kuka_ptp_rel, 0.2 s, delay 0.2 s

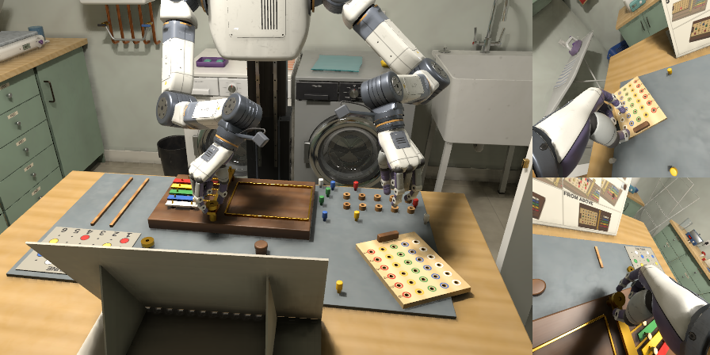R joints 29 1 -45 88 -16 -107 84, 545 -59 934, 0 0 -100, 67 -74 -1, 19, tips 9 23 125, 21 69 126, 7 44 71, -10 41 64, -21 41 57. L joints 24 46 -28 106 22 -81 54, 561 342 988, 0 0 -100, -91 -41 0, 12, tips 11 -26 124, 21 -72 125, 6 -34 78, -12 -67 121, -18 -33 68. Torso joints 840. Base. Camera 1418 181 1490, -87 -11 -48, -12 99 -2

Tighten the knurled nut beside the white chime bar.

R: GRIP(0.0)
R: SET_thumb({thumb_x 5.6, thumb_y 5.9, thumb_z -0.8})
R: SET_index({index_x -4.4, index_y -6.8, index_z -1.9})
L: GRIP(11.6)
